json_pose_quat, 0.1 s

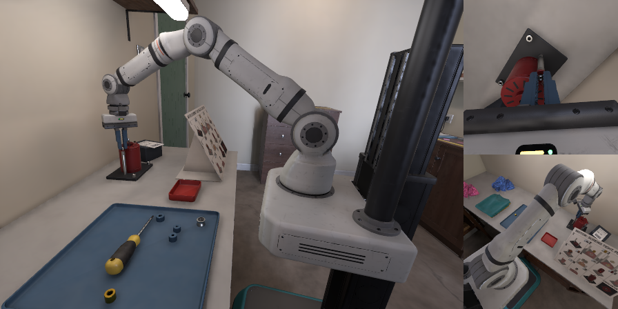R 732 -77 912, 0 0 -100, 62 78 0, 8. Base. Camera 156 613 1164, 19 -93 -31, -97 -22 6
{"arm": {"position": [0.732, -0.077, 0.912], "rotation": [0.001, 0.330, 0.944, 0.001], "gripper": 0.008}, "base": [0.000, 0.000, 0.000]}

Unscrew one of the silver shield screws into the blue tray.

{"arm": {"rotation": [0.001, 0.324, 0.946, 0.001], "gripper": 0.006}}
